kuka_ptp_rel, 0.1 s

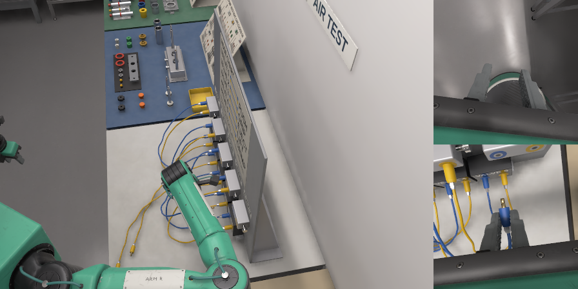R joints 110 67 -111 122 -106 90 -74, 522 -386 209, 23 -29 -93, -78 -63 1, 14. L joints 99 82 -104 143 70 -83 83, 395 347 163, 25 9 -96, 34 -94 1, 40. Torso joints 669. Base. Camera -95 -759 1355, 58 31 -76, 47 -88 0

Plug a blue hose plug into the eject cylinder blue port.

R: PTP_REL {A1 -0.43, A2 0.26, A3 -0.28, A4 -1.58, A5 -0.48, A6 -0.97, A7 -1.54}
R: GRIP(0.4)
L: PTP_REL {A1 0.09, A2 0.00, A3 0.05, A4 0.00, A5 0.12, A6 -0.07, A7 -0.03}
